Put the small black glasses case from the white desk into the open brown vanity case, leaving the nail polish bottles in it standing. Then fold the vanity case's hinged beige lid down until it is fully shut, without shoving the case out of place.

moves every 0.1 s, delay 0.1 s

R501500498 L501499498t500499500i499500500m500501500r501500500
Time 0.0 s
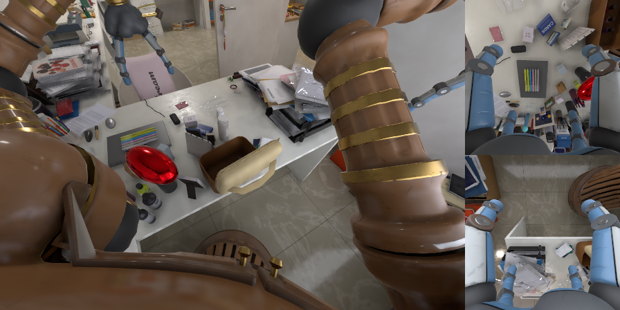C555 R641564326500600500404500528196t500390679i609500679m500609679r391500679e540518328 L414574410500600500596500472195t500610679i610500679m500390679r390500679e360547332

L500501500500502500500t500494500i494500500m500506500r506500500
L500503502501506500500t500488500i488500500m500512500r512500500e500496499
L499507505502510500500t500489500i488500500m500511500r512500500e499491497
L497510506502514500500t500492500i489500500m500511500r511500500e498492496
L497512507502516500500t500495500i489500500m500511500r511500500e498489495
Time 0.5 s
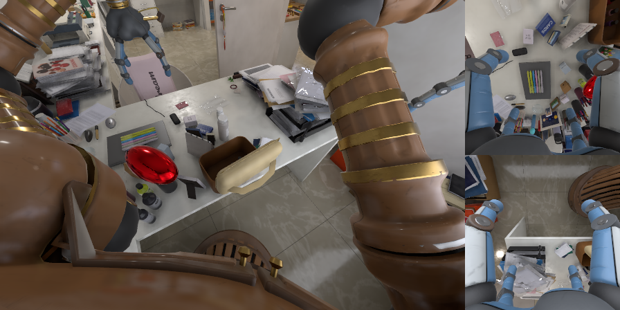C555 R641564326500600500404500528196t500390679i609500679m500609679r391500679e540518328 L413577413500600501591501458172t500596679i595500679m500404679r405500679e359545331

R500500499 L497513508502517500500t500495500i489500500m500511500r511500500e499483494
L497513509503518500500t500494500i489500500m500511500r511500500e499482493
L497512509503518500500t500492500i489500500m500511500r511500500e500488496
L497512509503517500500t500492500i489500500m500511500r511500500
L497514509503517500500t500492500i489500500m500511500r512500500e499510502
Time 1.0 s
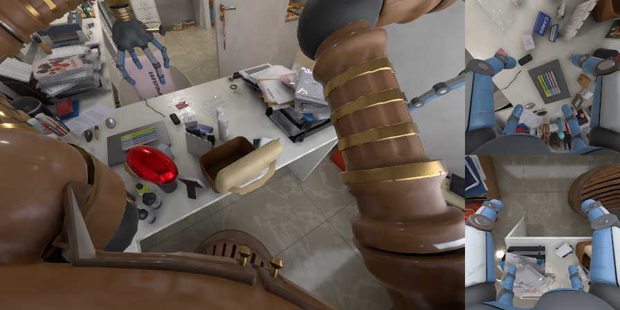C555 R640564326500600500404500528196t500390679i609500679m500609679r391500679e540518328 L411585419501600505571503430144t500585679i578500679m500422679r422500679e358539328

L497514509503518500500t500491500i488500500m500512500r512500500e500511504
L497513509503518500500t500491500i488500500m500512500r512500500
L497513508503517500500t500491500i488500500m500512500r512500500
L497513508502517500500t500491500i488500500m500512500r512500500
L497513509502518501500t500489500i489500500m500511500r510500500
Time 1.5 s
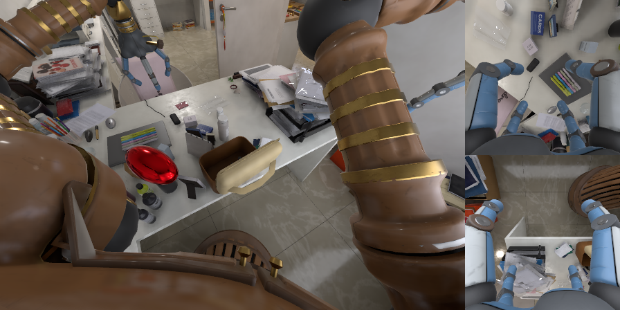C555 R640564326500600500404500528196t500390679i609500679m500609679r391500679e540518328 L409594425503600509543506410112t500571679i560500679m500440679r440500679e358546329

L497514510503518501500t500488500i494500500m500506500r506500500e502512505
L497513509503517500500t500488500i496500500m500504500r504500500e501510503
L496513509503517500500t500499499i497500499m500503499r503500499
R501499498 L496513509503517500500t500493498i486500497m500514497r514500497
L497513509502517500500t500496500i500500499m500501500r500500499
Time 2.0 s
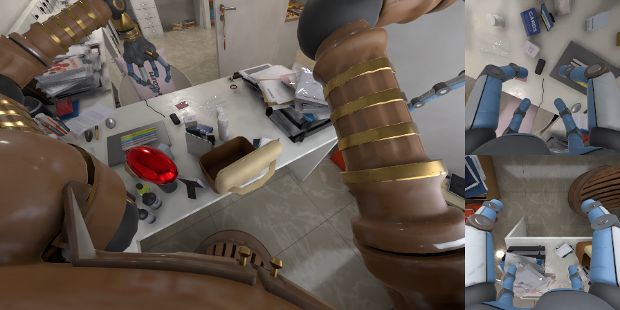C555 R641564326500600500404500528196t500390679i609500679m500609679r391500679e540518328 L406602431507599511509511401088t500558678i549500678m500450678r451500678e358552330

L497513509502517501500i503500501m500497501r497500501
L497514509503518501500t500499500i502500500m500498500r498500500
L497513509503518500500t500498500i503500501m500497500r497500501e504509506
L497513508502517500500
L497513508503517500500
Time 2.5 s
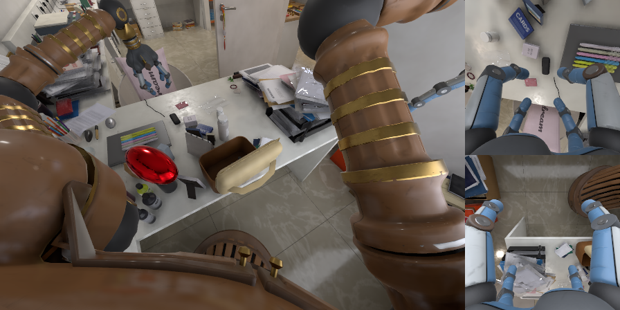C555 R641563326500600500404500528196t500390679i609500679m500609679r391500679e540518328 L404610437510599512475514404085t500553679i552500679m500449678r448500679e359557332

L497514509503517500500
L497514508502517500500
L498514508502517500500e506510506
L497514507502518500500e506508506
L498514506502518500500e507511507
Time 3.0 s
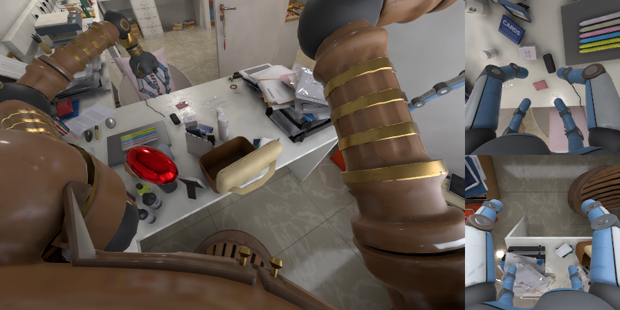C555 R641564326500600500404500528196t500390679i609500679m500609679r391500679e540518328 L403619442515598511444518419085t500552679i552500679m500448678r448500679e361564334

L498515506502517499500e508511509
L498515506502517499500
L498516504502517499500
L499517504501517499500
L499516504501518499500
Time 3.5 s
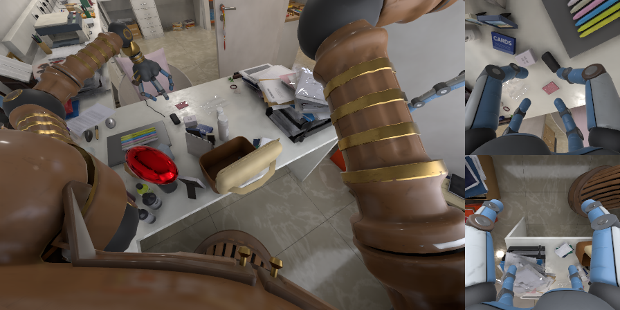C555 R641564326500600500404500528196t500390679i609500679m500609679r391500679e540518328 L401628445521597507420521443085t500552679i552500679m500448678r448500679e365570338

L499516504501518499500
L498516504501517498500
L499515505501517498500
L498516504500517499500e518503516
L499517504500518499500
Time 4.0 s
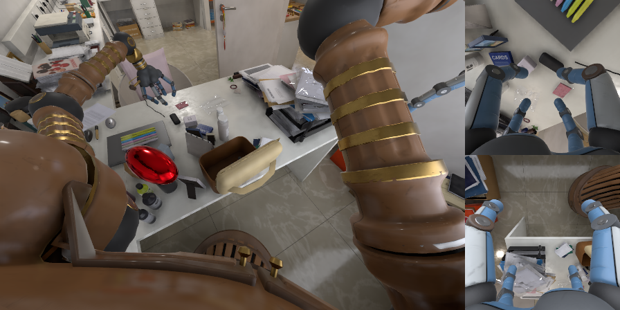C555 R641564326500600500404500528196t500390679i609500679m500609679r391500679e540518328 L400638448526596499407525474085t500552679i552500679m500448678r448500679e372574344

L499516505501518499500
L499516504500517499500
L499515504500517499500
L499516504500517499500
L499516504500517500500
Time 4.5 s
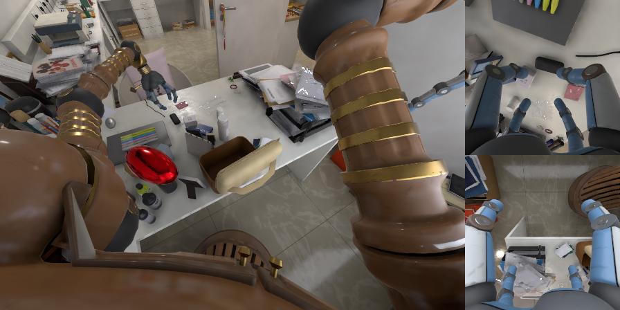C555 R641564326500600500404500528196t500390679i609500679m500609679r391500679e540518328 L399648451528595490405529507085t500552679i552500679m500448678r448500679e384577353

L500514504500516500500
L500511503500512500500
L500507501500508500500
L500503499501505500500
L501500497501502501500
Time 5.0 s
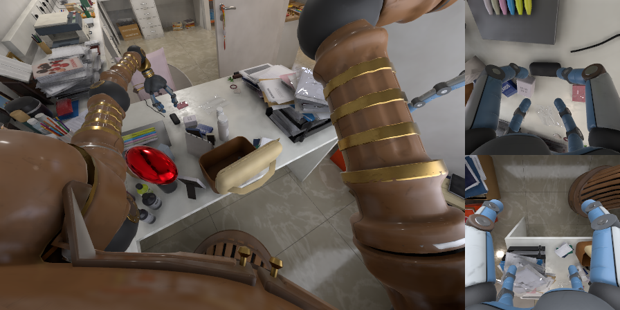C555 R640564326500600500404500528196t500390679i609500679m500609679r391500679e540518328 L398654453527595484409531527085t500552679i552500679m500448678r448500679e399577362

hold
hold
hold
hold
L502498497
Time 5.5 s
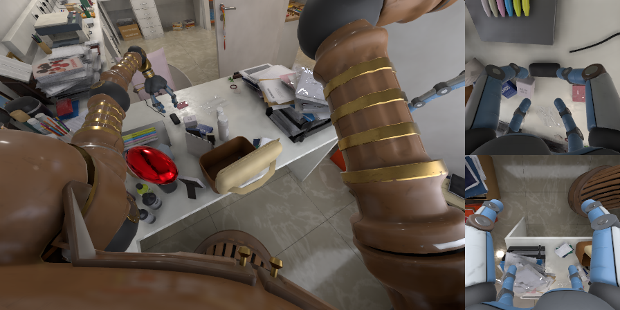C555 R640564326500600500404500528196t500390679i609500679m500609679r391500679e540518328 L398654453526595484409530527085t500552679i552500679m500448678r448500679e398577361

hold
Le509492506
hold
hold
Le509496505
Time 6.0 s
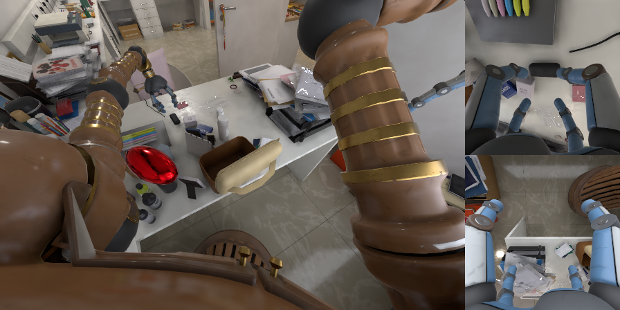C555 R640564326500600500404500528196t500390679i609500679m500609679r391500679e540518328 L398654453526595484409530527085t500552679i552500679m500448678r448500679e399574362

hold
Le510496506
hold
Le510497506
hold
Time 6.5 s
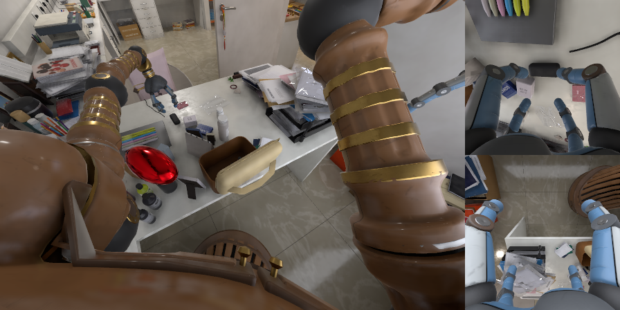C555 R640564326500600500404500528196t500390679i609500679m500609679r391500679e540518328 L398654453526595484409530527085t500552679i552500679m500448678r448500679e399571363

Le510497505
hold
hold
hold
hold
L503507493500499501500
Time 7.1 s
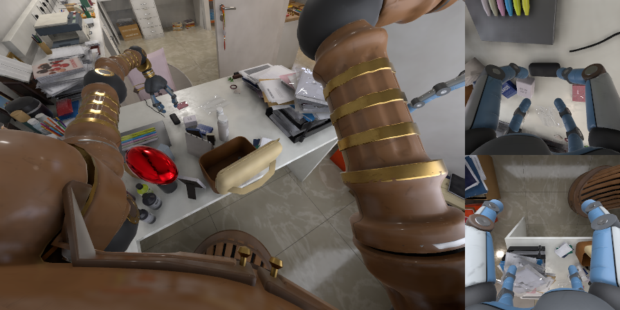C555 R640564326500600500404500528196t500390679i609500679m500609679r391500679e540518328 L398654453526595484409530527085t500552679i552500679m500448678r448500679e400568363

L506516491499497502500
L506523490499496502500
L507526490499496502500e501510500
L505524492
L503518496500499501500
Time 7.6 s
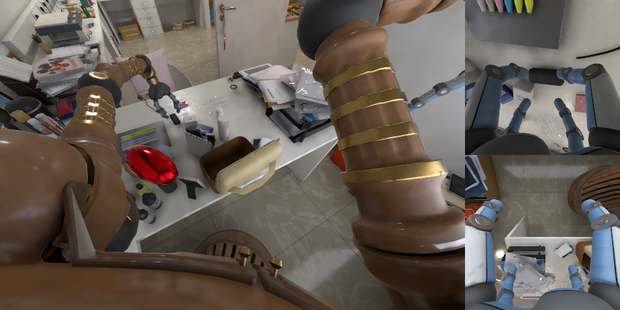C555 R640564326500600500404500528196t500390679i609500679m500609679r391500679e540518328 L401666450524596483406527522085t500552679i552500679m500448678r448500679e396571361

L501516497
L501513497
L501507497
hold
hold
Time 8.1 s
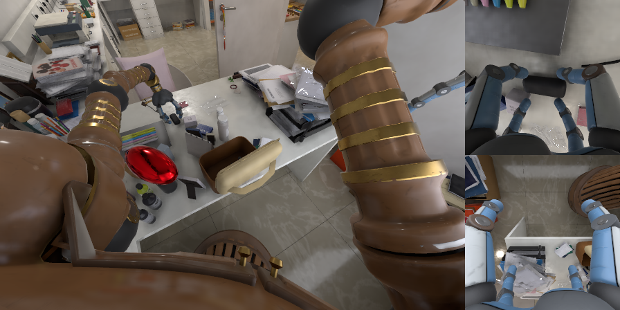C555 R640564326500600500404500528196t500390679i609500679m500609679r391500679e540518328 L401674449524596483406527521085t500552679i552500679m500448678r448500679e398576361

Lt500498500i497500500m500502500r503500500
Lt500492500i491500500m500507500r509500500
Lt500489500i488500500m500511500r512500500
Lt500488500i488500500m500511500r512500500
Lt500495500i495500500m500510500r506500500
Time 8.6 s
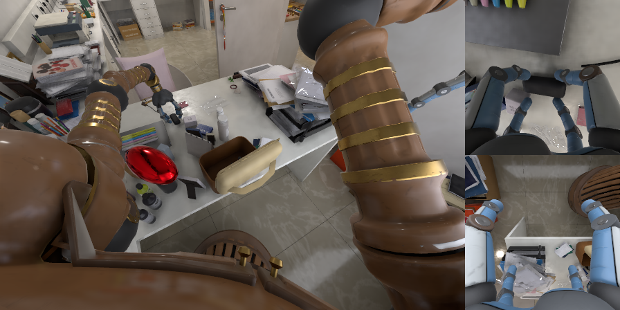C555 R640564326500600500404500528196t500390679i609500679m500609679r391500679e540518328 L401673450524596483406527521068t500543679i543500679m500456679r456500679e398576361

Lt500502500i495500500m500504500r499501499
Lt500498499i498500499m500501499r504502498
Lt500492498i493500498m500504498r510501497
Lt500488496i489500495m500509496r516501495
Lt500488496i486500495m500512496r518502494
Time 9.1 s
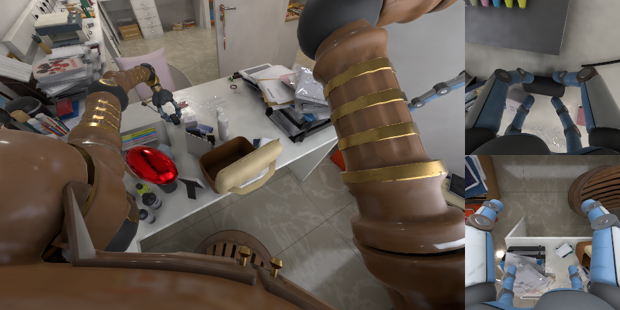C555 R640564326500600500404500528196t500390679i609500679m500609679r391500679e540518328 L401673450524596483406527521059t500540679i536500678m500461678r458498679e398576361

Li489500496r518504494
Li492499497m500506499r518506494
Lt500491496i493498497m500503500r517507494
L501498498t500493497i496498498m499498501r515508494
L501489498t500495498i499498500m499494503r512508496
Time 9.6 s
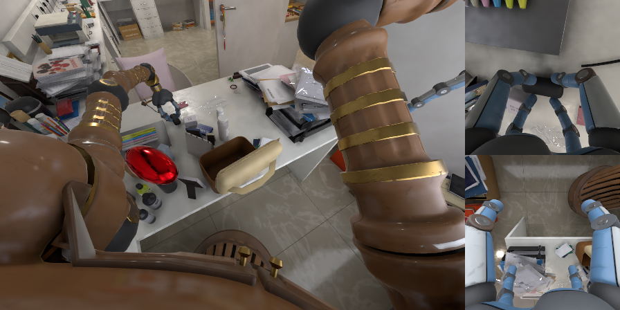C555 R640564326500600500404500528196t500390679i609500679m500609679r391500679e540518328 L401673450524596483406527521049t500538678i532501677m500469675r459496679e398576362

L501479497t500497499i501498501m499492503r510508497
L501471497t500498499i504497501m501497500r508507497
L501468497t500498499i504498501m501499500r506506498e499483502
L501467498t500498499i504499501m501499500e502482502
L502465499i500501500m500498501r505504498
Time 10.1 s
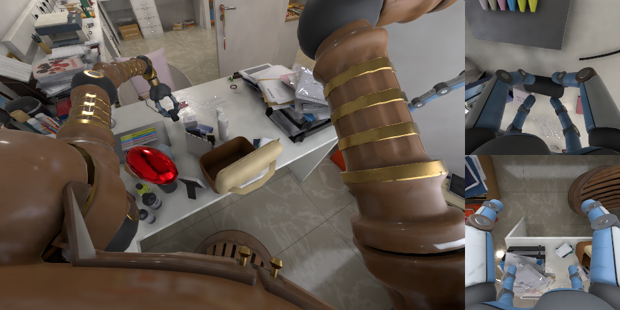C555 R640564326500600500404500528196t500390679i609500679m500609679r391500679e540518328 L401660449523596484406527521057t500541679i536499678m500464677r459497679e392564359

L501462498t500497499i500501500m500498501r504504499
L500461498
L500467497t500497499i501500500
L501477498m500499500r504503499
L501489498
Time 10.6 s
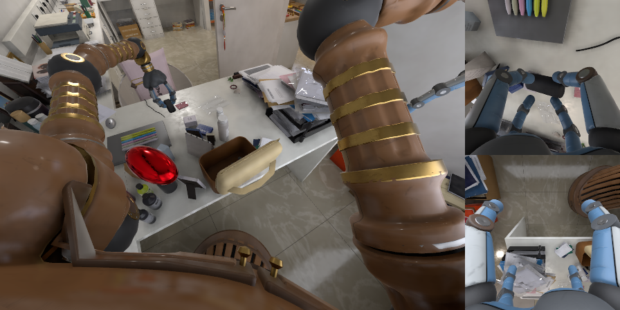C555 R640564326500600500404500528196t500390679i609500679m500609679r391500679e540518328 L401642449523596484406526521060t500541679i537500678m500462678r459498679e389554357

Lt500498499m500499500e510502506
L501498498
hold
L502497497t500496499i499500500m500501500r505503498
L507492491501500501500t500495499i498500499m500502499r506503498
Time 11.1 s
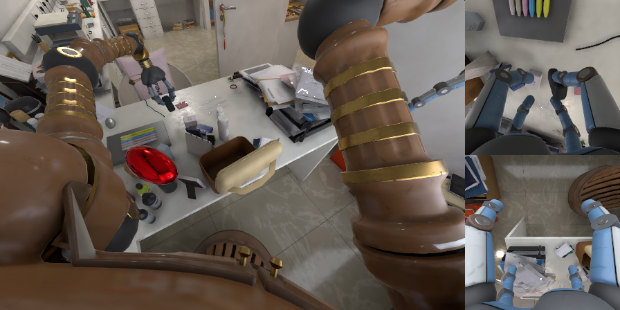C555 R640564326500600500404500528196t500390679i609500679m500609679r391500679e540518328 L401640449524596483406527521061t500541679i537500678m500461678r459498679e390552357

L513486484502500502500i497500499
L517479478504500503500
L520475475504500504500m500501500r506504498e483464480
L524473470504500504500
L529473466505501504500e482469476
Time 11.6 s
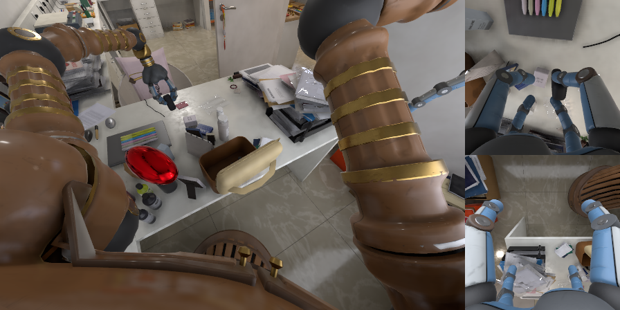C555 R641564326500600500404500528196t500390679i609500679m500609679r391500679e540518328 L409631440518598489405520522058t500541679i534500677m500463677r459498679e379533346

L531476463506501504500e480478475
L532480461505500504500e480490477
L533485459505500504500e479503481
L534489459505501504500e480512485
L534493459505501504500e487508489
